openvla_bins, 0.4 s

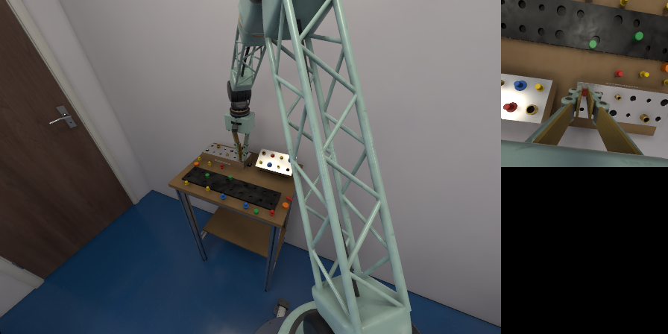R -47 -60 972, 0 76 65, -92 -26 31, 12. Base. Head -21 39. Camera 1523, 0 -78 -63

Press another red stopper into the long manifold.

127 127 128 128 128 128 32 128 128 128 128 128
